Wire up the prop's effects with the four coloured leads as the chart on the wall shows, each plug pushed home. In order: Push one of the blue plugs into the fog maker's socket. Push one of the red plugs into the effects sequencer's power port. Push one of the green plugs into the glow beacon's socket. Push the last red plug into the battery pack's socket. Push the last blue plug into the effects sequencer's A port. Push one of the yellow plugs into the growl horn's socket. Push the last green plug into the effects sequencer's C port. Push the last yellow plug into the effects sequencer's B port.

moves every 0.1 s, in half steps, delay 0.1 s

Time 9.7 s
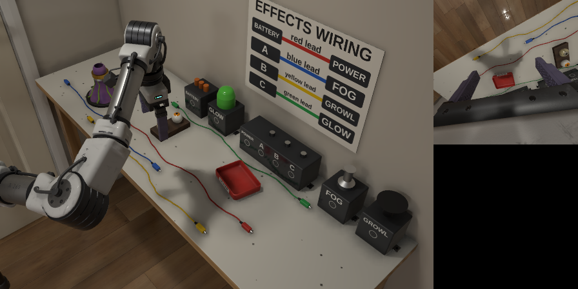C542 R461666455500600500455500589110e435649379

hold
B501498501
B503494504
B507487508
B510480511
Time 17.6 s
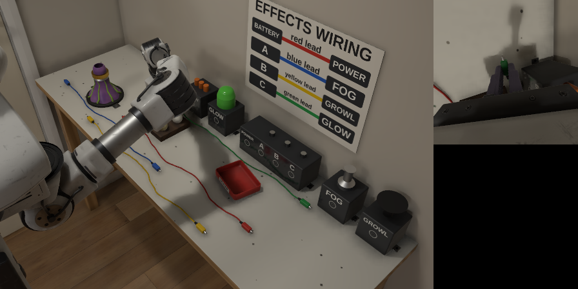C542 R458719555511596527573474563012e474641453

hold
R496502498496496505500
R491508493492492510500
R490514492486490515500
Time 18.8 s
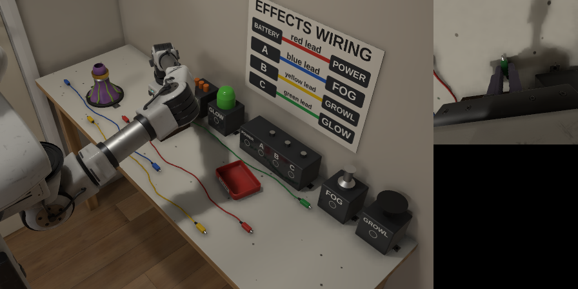C542 R455727552495599514570493571012e475652456

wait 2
R500500500500500500515
R500498500500500500512
R500474500
R501452506503498498500e496472493
R506454529520490486500e495466491
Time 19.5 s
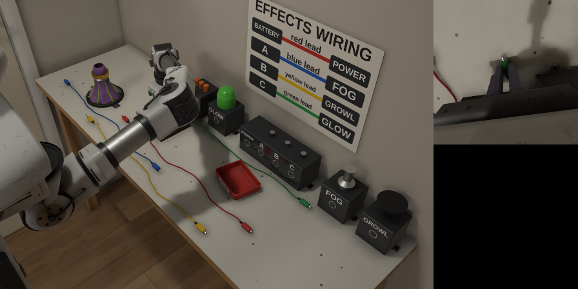C542 R455726552495599514570493572017e475651456

R510470557538480473500e497472490
R503476572551472468500
R491466575553468468500e510496485
R475454571554462470500e519518484
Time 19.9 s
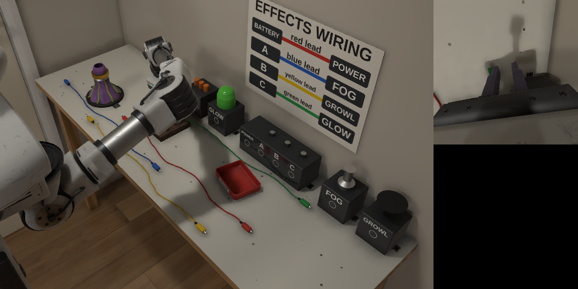C542 R456718562507593537557466575024e474645455

R463446566554458473500e521528485
R448438557553454476504e525538483
R437430547552452478500e525542483
R426426537549450480500
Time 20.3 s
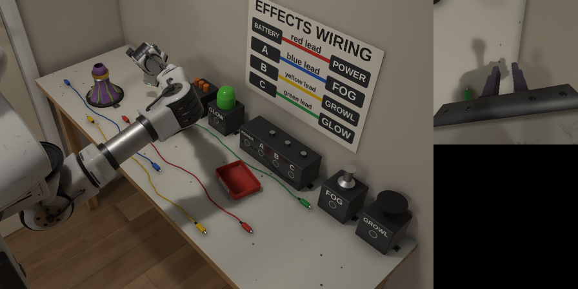C542 R449707576507571570526431567024e478650452

R420426526546450480500
R413428510544446481500e512512486
R409434496542444480500e510500485
R410440481538442478500e505484485
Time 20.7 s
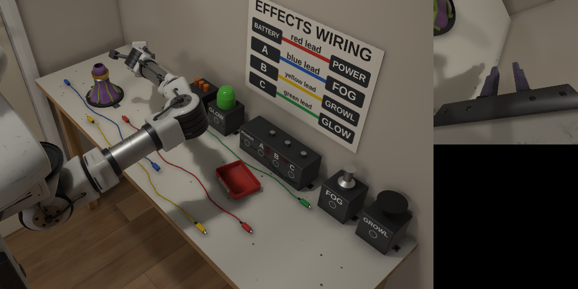C542 R432692581486544589493410543028e481655449

R413448470534442475500e496458489
R417462458530440475500
R426476449525440471500
R436494435521440469500
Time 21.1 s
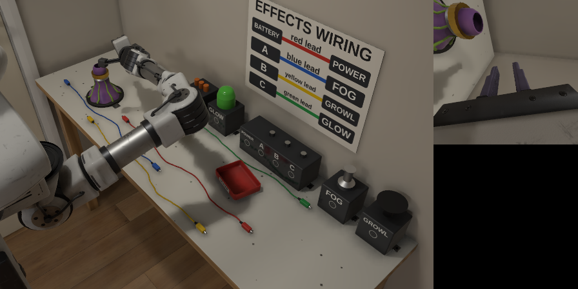C542 R414681575455527585465407511028e481647446

R447508427516438465504e463420492
R460528417509440460500e472442491
R473546411502442457500e479458492
R490562404497444455500e483466491
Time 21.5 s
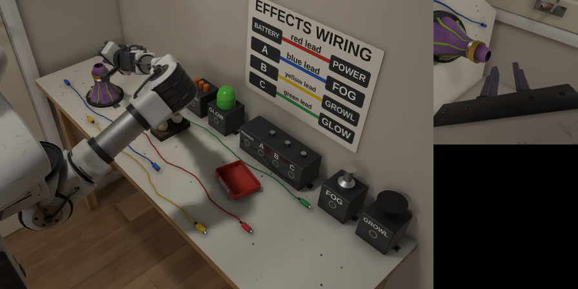C542 R402682560429533563445419480028e474631444

R506572401492446451500e489476490
R522580399487450450500e497486488
R534582396483452447500e503494489
R549580390480456447500e505496485
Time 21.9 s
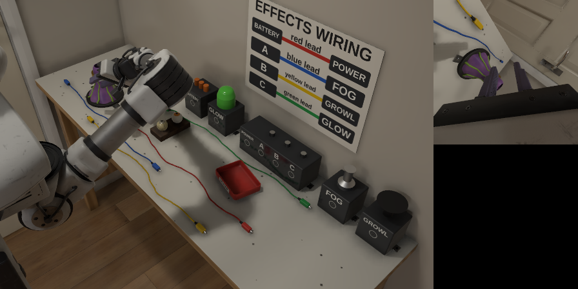C542 R402696540426559532433439458032e472626442

R562574389478458443500e506496483
R570566391477460442500e505498485
R578558396477462442500e506498490
R585546396477464442500e505496488
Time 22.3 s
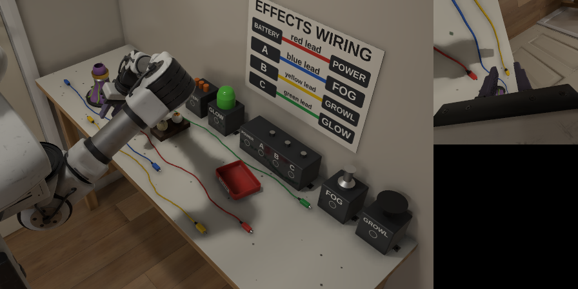C542 R414712517450587501428459444032e474626438

R592536397476466440504e505496485
R599522404477468437500e505498488
R600508413478470436500e504498491
R597492424481472437500e504498491
